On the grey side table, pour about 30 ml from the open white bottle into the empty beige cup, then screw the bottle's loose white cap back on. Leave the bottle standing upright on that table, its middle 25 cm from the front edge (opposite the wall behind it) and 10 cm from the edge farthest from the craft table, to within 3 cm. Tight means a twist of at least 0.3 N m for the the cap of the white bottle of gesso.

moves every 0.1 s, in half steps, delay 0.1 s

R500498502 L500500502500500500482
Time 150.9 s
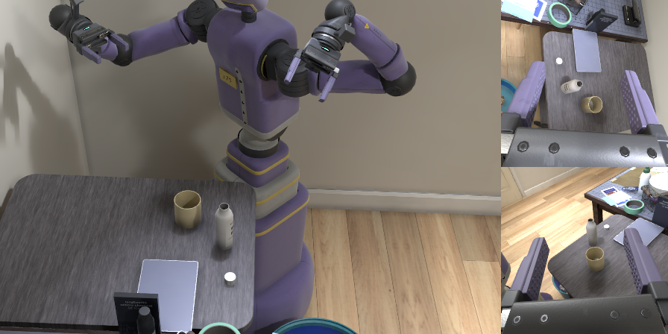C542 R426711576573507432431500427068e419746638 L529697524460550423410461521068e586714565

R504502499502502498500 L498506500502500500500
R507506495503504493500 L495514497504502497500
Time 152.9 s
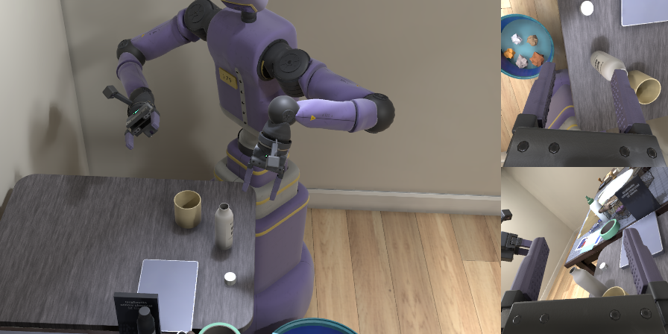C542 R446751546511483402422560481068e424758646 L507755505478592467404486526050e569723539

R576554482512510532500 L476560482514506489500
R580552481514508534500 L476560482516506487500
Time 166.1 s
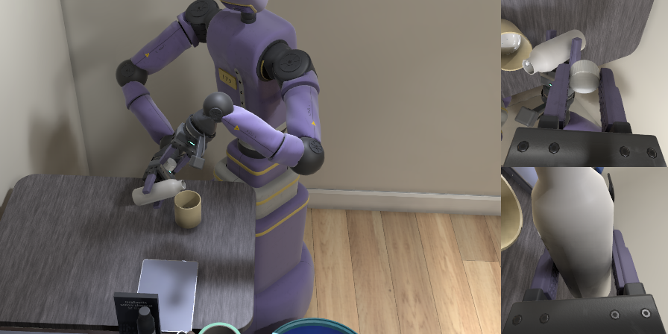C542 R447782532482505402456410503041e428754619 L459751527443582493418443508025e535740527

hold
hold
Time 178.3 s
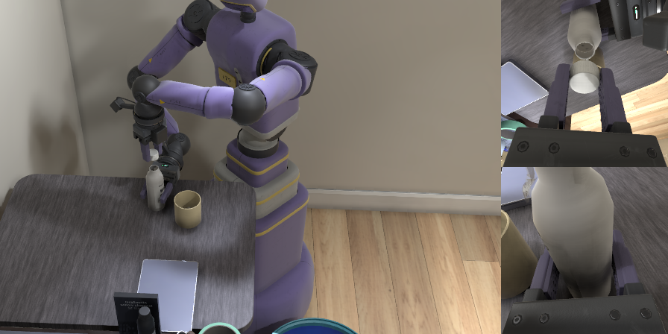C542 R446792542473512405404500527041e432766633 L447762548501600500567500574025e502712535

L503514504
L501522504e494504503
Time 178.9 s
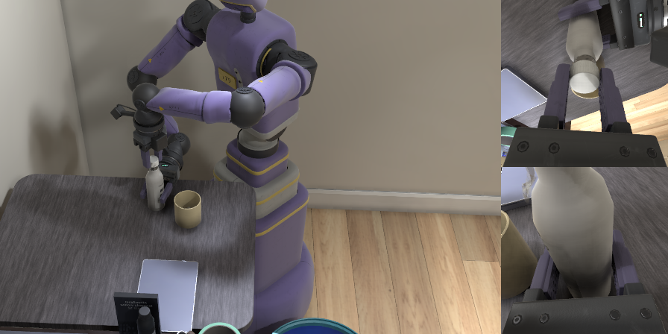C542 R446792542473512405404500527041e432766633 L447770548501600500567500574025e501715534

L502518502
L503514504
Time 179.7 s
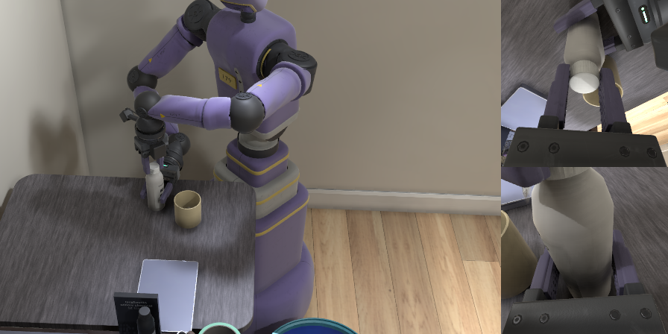C542 R446792542473513405404500527041e432766633 L447773548500600500594500535025e501718534

L502504502500596500500
R502498502 L503504504500596500500
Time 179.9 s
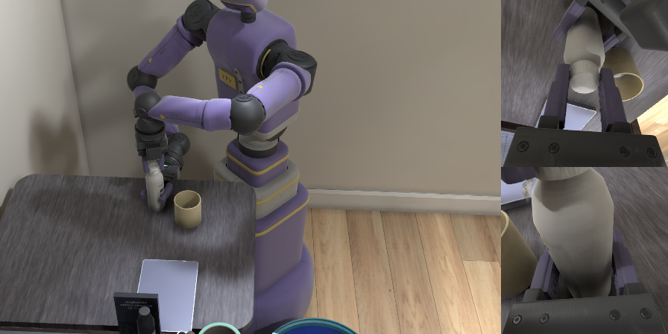C542 R446792542473513405404500527041e432766633 L447773548500600500600500509025e501718534

L502504502500596500500
L502504502502596500500e498508500
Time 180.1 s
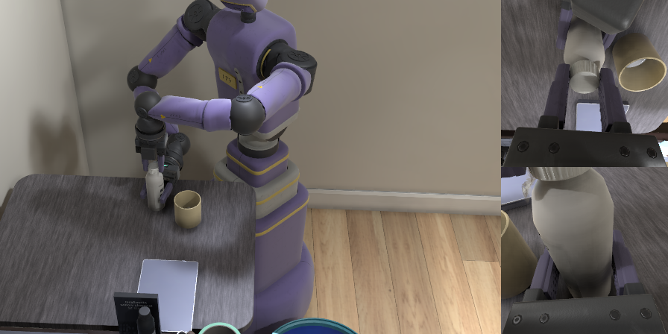C542 R446792542473512405404500527041e432766633 L447773548500600499593500464025e501719533

L502504502502594500500
L502504502500594500500
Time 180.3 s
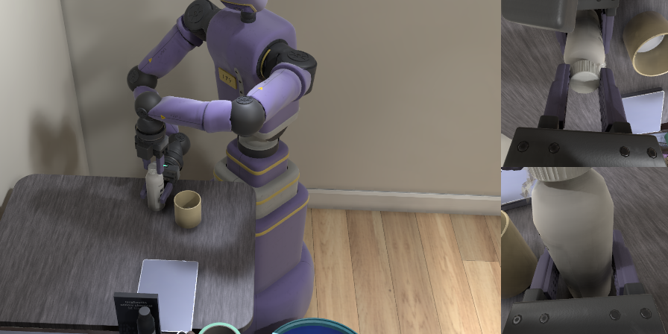C542 R446792542473513405404500527041e432766632 L448773548500600500575500433025e501719533

L500504502500596500500
L500504502500596500500e492502503
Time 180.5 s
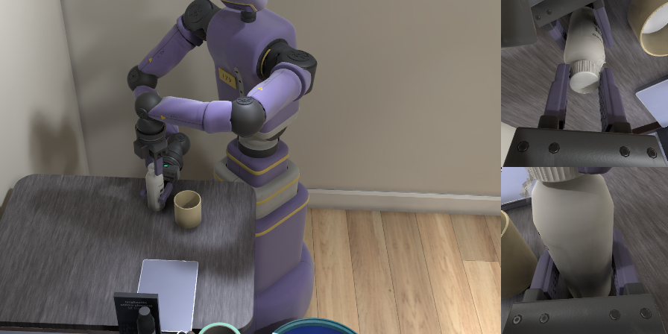C542 R446792542473513405404500527041e432766633 L448773548500600500546500411025e501720533

L502504502500596500500
L502504502500594500500
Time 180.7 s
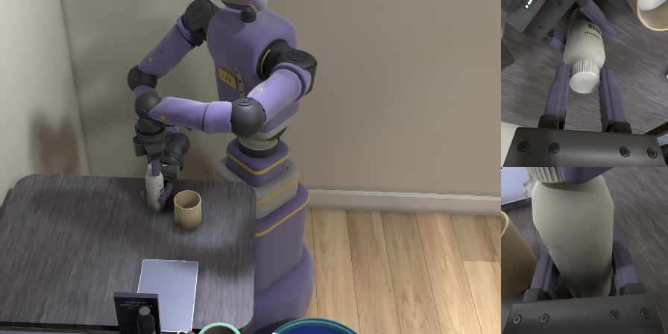C542 R446792542473513405404500527041e432766632 L448773548500600500511500401025e502720533

L500504502500594500500
L500504502500596500500
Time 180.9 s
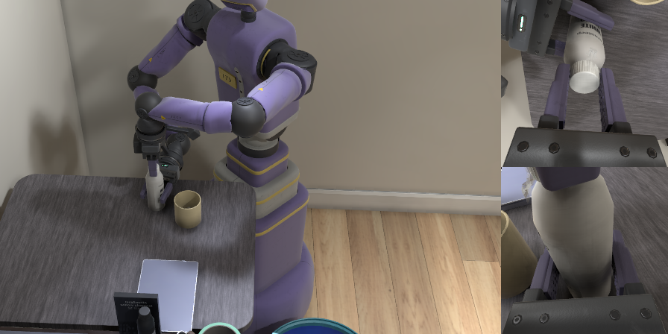C542 R446792542473513405404500527041e432766633 L448773548500600500476500403025e502720533

L500504502500596500500
L500504502500594500500
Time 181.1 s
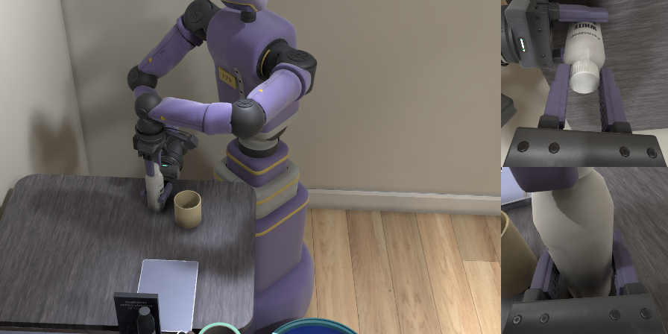C542 R446792542473513405404500527041e432766633 L447774548500600500443500418025e502721533

L500504502500594500500e492500503
L500504502500596500500
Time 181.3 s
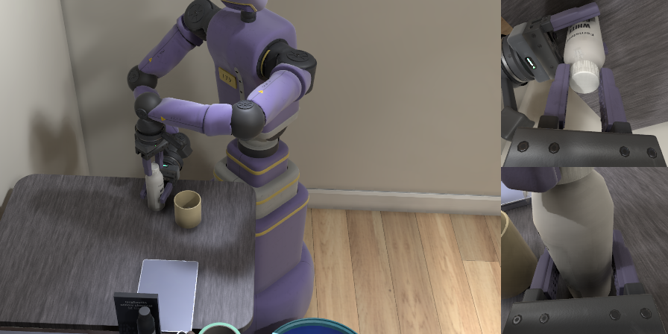C542 R446792542473513405404500527041e432766633 L447774548500600500423500436025e501721533

L501504504500596500500
L501504504500596500500
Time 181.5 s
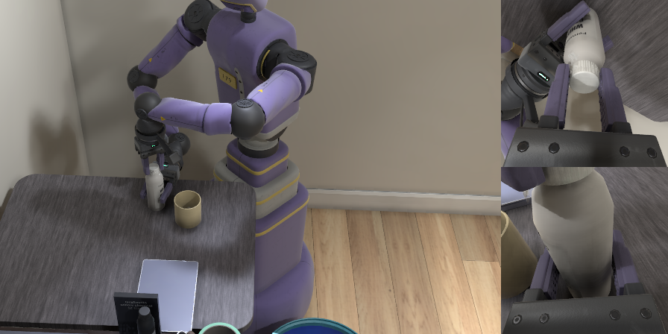C542 R446792542473512405404500527041e432766633 L447774548500600500405500468025e501721533

L500504502500596500500
L500504502500594500500
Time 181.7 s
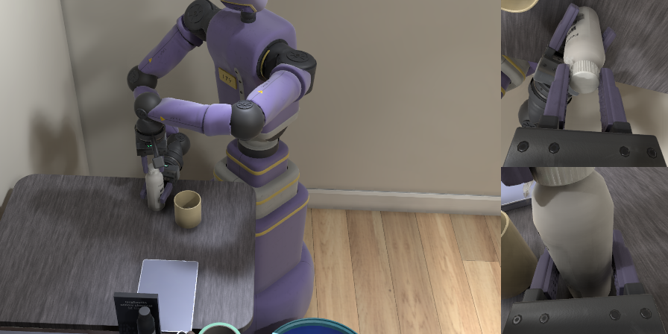C542 R446792542473512405404500527041e432766633 L447774548500600499401500513025e501722533

L501504504500594500500e494500503
L501504504500596500500
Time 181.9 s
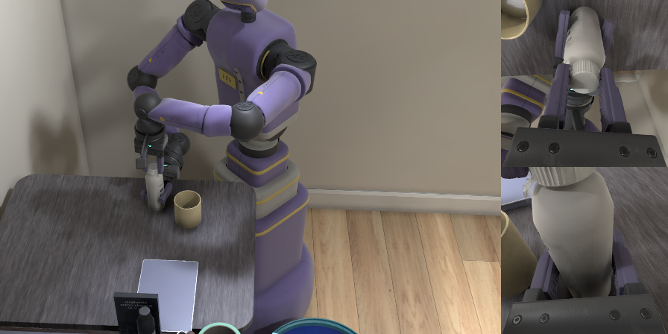C542 R446792542473512405404500528041e432766633 L447774548500600499408500538025e501722533

L503504504502596500500
L502504502502598500500
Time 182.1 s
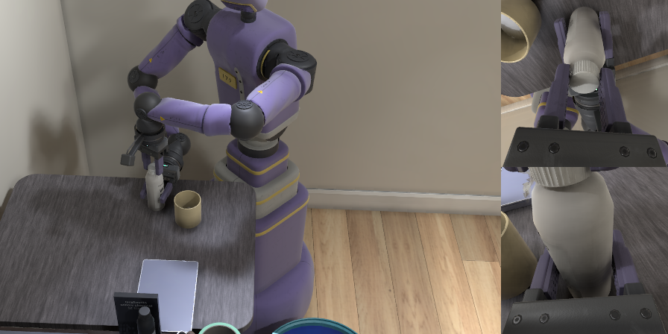C542 R446792542471512405404500529041e433767632 L447774548501600500433501574025e501722533

L500504502500600500500
L501504504500600500500
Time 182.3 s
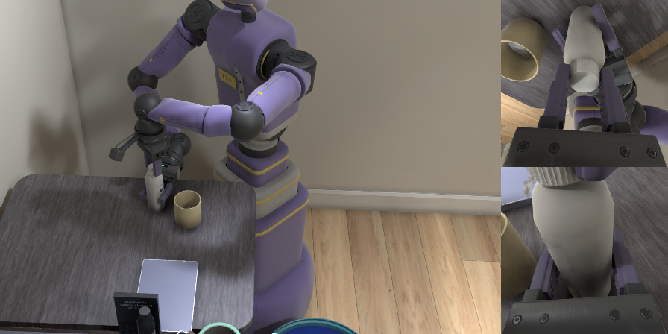C542 R446792542471512405404500529040e433767632 L447774548501600500464501593026e501723533

R504498501500496500490 L501504504500592500500
R504500501502496502490 L500504502500558502500e494498503
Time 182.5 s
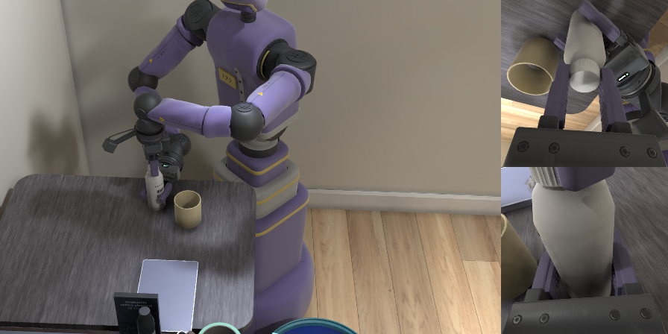C542 R445792542471512405404501529039e433767632 L447774548501600500489500599026e501724533

R504500501502496502490 L502504502500524500500
R504498501500496502490
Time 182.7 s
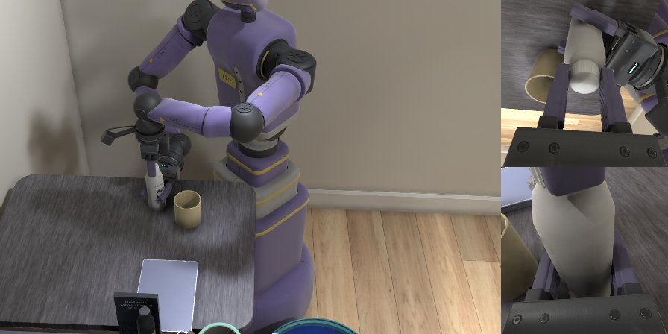C542 R446792542471512405404500529038e433766632 L447774548500600500506500600026e501723533

hold
R502498502502496500500
